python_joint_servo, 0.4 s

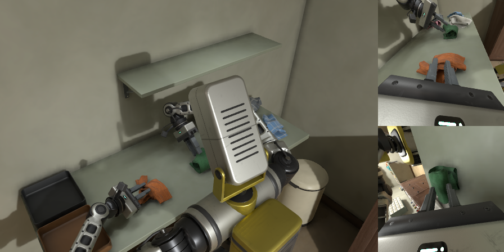R joints 105 22 -123 64 -38 114 -56, 409 -179 56, -75 -3 -66, 66 2 -75, 27. L joints 44 72 -58 124 136 -32 87, 380 102 60, 20 -94 -28, -91 -8 -40, 17. Torso joints 223. Base. Camera -303 468 917, 61 -52 -60, -65 -76 0
right.servo_j([1.833, 0.378, -2.141, 1.119, -0.671, 1.997, -0.971])
right.gripper.move(0.027)
left.servo_j([0.775, 1.256, -1.011, 2.163, 2.373, -0.555, 1.518])
left.gripper.move(0.017)
torso.move(0.223)
base.move(0.000, 0.000, 0.000)

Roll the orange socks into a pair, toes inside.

right.servo_j([1.870, 0.379, -2.126, 1.111, -0.693, 1.989, -0.972])
right.gripper.move(0.030)
